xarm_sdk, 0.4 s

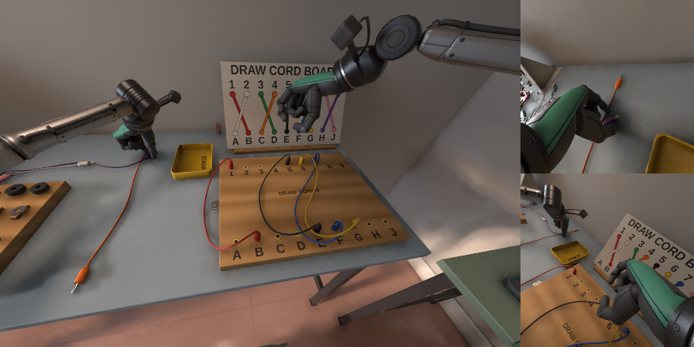R 563 -166 970, -6 29 -95, 92 40 6, 13, tips 17 27 107, 17 68 108, 7 43 75, -10 40 66, -21 39 60. L 716 225 815, 1 0 -100, -65 -76 0, 12, tips 15 -27 124, 15 -66 126, 6 -43 74, -10 -40 66, -22 -39 60. Base. Camera 214 -18 1165, 71 -18 -69, -19 -98 6
right.set_servo_cartesian([563.3, -166.4, 969.8, 176.4, -17.0, 114.5])
right.set_gripper_position(118)
right.move_thumb(17.5, 27.1, 106.6)
right.move_index(17.4, 67.6, 107.9)
right.move_middle(6.5, 43.4, 74.5)
right.move_ring(-10.0, 40.4, 65.7)
right.move_little(-21.2, 38.8, 59.6)
left.set_servo_cartesian([716.0, 224.7, 815.0, -179.8, -0.6, -40.9])
left.set_gripper_position(109)
left.move_thumb(15.2, -27.5, 124.5)
left.move_index(15.2, -66.1, 125.6)
left.move_middle(6.4, -43.5, 74.3)
left.move_ring(-10.1, -40.4, 65.6)
left.move_little(-21.6, -39.0, 59.5)
base.move(0.0, 0.0, 0.0)

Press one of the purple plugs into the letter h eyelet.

right.set_servo_cartesian([563.5, -166.2, 969.2, 176.4, -17.0, 114.5])
right.set_gripper_position(119)
right.move_thumb(17.4, 27.0, 106.6)
right.move_middle(6.6, 43.4, 73.8)
right.move_ring(-10.0, 40.6, 65.8)
right.move_little(-20.9, 38.8, 59.6)
left.set_servo_cartesian([715.3, 224.7, 811.6, -180.0, -0.5, -40.9])
left.set_gripper_position(47)
left.move_thumb(15.2, -32.6, 124.4)
left.move_index(15.2, -60.2, 125.6)
left.move_middle(6.2, -43.8, 73.7)
left.move_ring(-10.2, -40.5, 65.1)
left.move_little(-21.1, -39.4, 58.7)
base.move(-0.1, 0.0, 0.0)
